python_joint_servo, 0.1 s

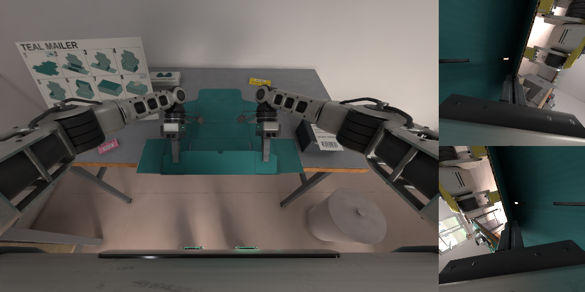R joints 63 17 -87 47 100 -112 -56, 384 -158 41, -77 1 -64, 64 -1 -77, 2. L joints 63 15 -87 47 101 -111 -55, 382 147 39, -77 0 -64, -64 -2 77, 2. Torso joints 459. Base. Head 0 56. Camera 110 0 520, 56 0 -83, 0 -100 0
right.servo_j([1.098, 0.289, -1.510, 0.823, 1.753, -1.956, -0.979])
right.gripper.move(0.002)
left.servo_j([1.097, 0.270, -1.520, 0.824, 1.762, -1.944, -0.953])
left.gripper.move(0.002)
torso.move(0.459)
base.move(0.000, 0.000, 0.000)
head.move(-0.002, 0.978)

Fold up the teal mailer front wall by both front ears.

right.servo_j([1.092, 0.194, -1.564, 0.631, 1.779, -2.016, -1.088])
right.gripper.move(0.001)
left.servo_j([1.079, 0.169, -1.540, 0.611, 1.768, -2.018, -1.071])
left.gripper.move(0.000)
torso.move(0.458)
